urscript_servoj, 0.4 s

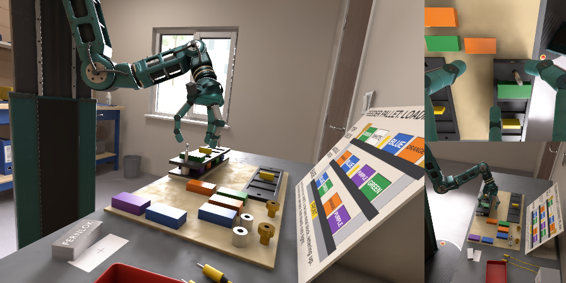R joints -51 9 107 -37 -92 -134, 371 237 135, 3 -8 -100, -99 10 -4, 89, tips 0 -53 152, 46 26 153, -46 26 152. Torso joints 827. Base. Camera 799 -158 235, -69 71 -17, 70 71 10
servoj([-0.8888, 0.1560, 1.8636, -0.6383, -1.6020, -2.3377])
rq_move(102)
set_thumb([0.000, -0.053, 0.152])
set_index([0.046, 0.026, 0.153])
set_middle([-0.046, 0.026, 0.152])
set_torso([0.827])
set_base([0.000, 0.000, 0.0000])

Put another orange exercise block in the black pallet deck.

servoj([-0.6612, 0.2718, 1.5496, -0.5111, -1.3082, -2.3854])
rq_move(101)
set_middle([-0.046, 0.027, 0.152])
set_base([0.000, 0.000, -0.0001])
